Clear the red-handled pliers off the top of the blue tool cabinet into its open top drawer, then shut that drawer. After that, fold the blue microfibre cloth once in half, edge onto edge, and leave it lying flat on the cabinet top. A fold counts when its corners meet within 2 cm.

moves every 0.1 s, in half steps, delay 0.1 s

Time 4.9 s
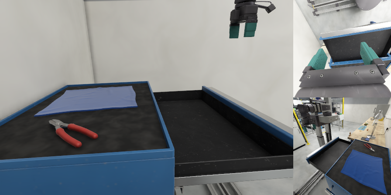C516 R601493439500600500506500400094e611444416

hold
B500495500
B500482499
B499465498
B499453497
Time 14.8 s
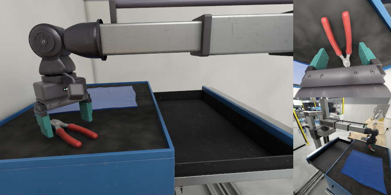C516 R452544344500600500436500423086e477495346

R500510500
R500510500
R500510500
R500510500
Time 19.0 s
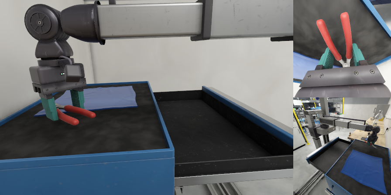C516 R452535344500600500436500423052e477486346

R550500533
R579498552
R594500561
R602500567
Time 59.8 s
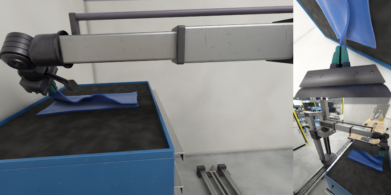C516 R419530386480565573484572432002e454498352

R485516451485490504500
hold
hold
hold
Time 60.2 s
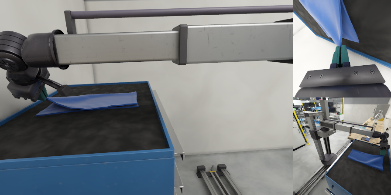C516 R416533378475570566486565425002e454498347

hold
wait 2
R500516497486498499500
R498530496472496497500
R496536495465494496500
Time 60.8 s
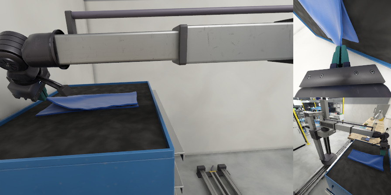C516 R416534378475572564487563424002e454498348

R498534493464494498500
R499530492463496499500
R498524493466496499530
R498516496478496499500
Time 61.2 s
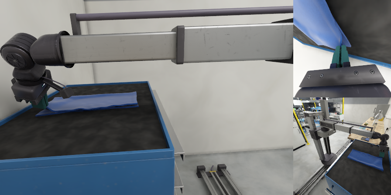C516 R416540377474586544490543410002e454498355

hold
R501502498497500500500
hold
hold
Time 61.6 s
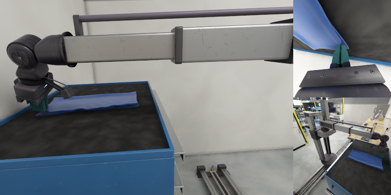C516 R416542376474590536492535407002e454499358

hold
hold
hold
hold
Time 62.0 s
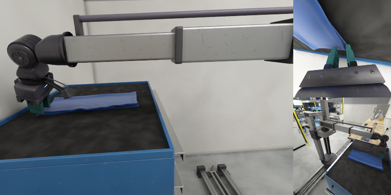C516 R416542376474590535492534406031e454499358

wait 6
R500496500
R500484500e498482499
R500466500e498468499
R500450500e500456497
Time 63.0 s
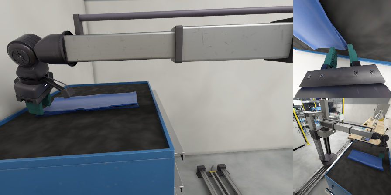C516 R416541376474590535492534406032e454497359

R500438500e501450496
R500438500e504452495
R500442500e500452497
R500444500e498452499
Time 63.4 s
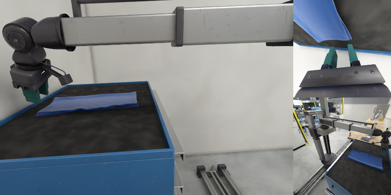C516 R416531376473589536491535407032e454488358

R500452500e496452502
R500468500e495464504
hold
hold
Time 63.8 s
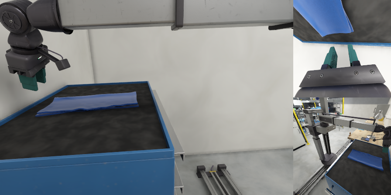C516 R416522376474590535491534406032e454479358

hold
hold
hold
R532502501497500498540
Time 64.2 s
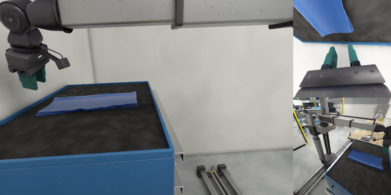C516 R416522376474590535492534406032e454479359

R565506504492500494540
R604508506489500492540
R621510506486500489540
R632510508484500488540
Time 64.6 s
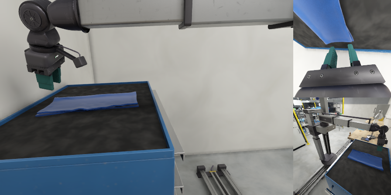C516 R434524377478593529493528404042e469479362

R635510507484500488540
R635510507484500488540
R635510507487500488534
R634508509487500488500
